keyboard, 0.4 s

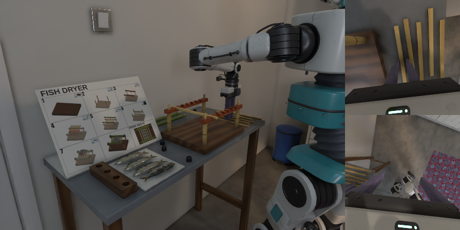R 733 149 1107, 0 100 0, 82 0 -57, 128. L 299 382 1140, 0 100 0, 68 0 73, 25. Base. Camera 412, 0 31 95, 100 0 0

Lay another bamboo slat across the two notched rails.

L> a6 f15 w2
